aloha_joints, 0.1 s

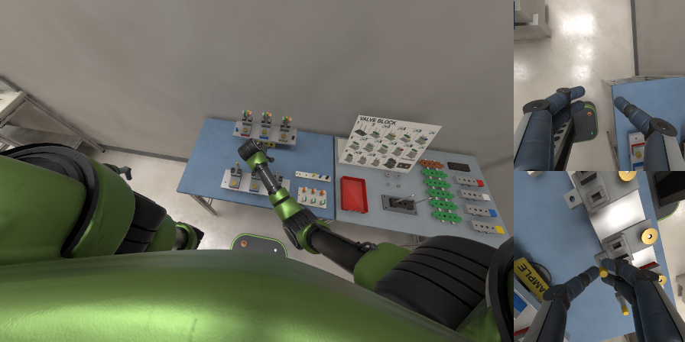R joints -41 18 81 -35 -79 -118, 519 85 164, 0 0 -100, -94 34 0, 1, tips 0 -8 146, 12 12 147, -12 9 147. L joints 79 0 133 47 -109 111, 237 570 336, 11 23 -97, 98 -19 7, 41, tips 0 30 145, 12 -29 146, -12 -29 147. Torso joints 837. Base. Camera 94 14 962, 43 8 -90, 19 -98 0
[1.377, -0.001, 2.316, 0.825, -1.907, 1.935, 0.33, 0.000, 0.030, 0.145, 0.012, -0.029, 0.146, -0.012, -0.029, 0.147, -0.724, 0.313, 1.408, -0.611, -1.379, -2.059, 0.01, 0.000, -0.008, 0.146, 0.012, 0.012, 0.147, -0.012, 0.009, 0.147, 0.837, 0.000, 0.000, 0.000]

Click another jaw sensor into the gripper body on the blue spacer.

[1.377, -0.001, 2.316, 0.825, -1.907, 1.935, 0.33, 0.000, 0.030, 0.145, 0.012, -0.028, 0.146, -0.012, -0.029, 0.147, -0.721, 0.314, 1.403, -0.604, -1.376, -2.060, 0.00, 0.000, -0.005, 0.144, 0.012, 0.006, 0.144, -0.012, 0.008, 0.146, 0.837, 0.000, 0.000, 0.000]
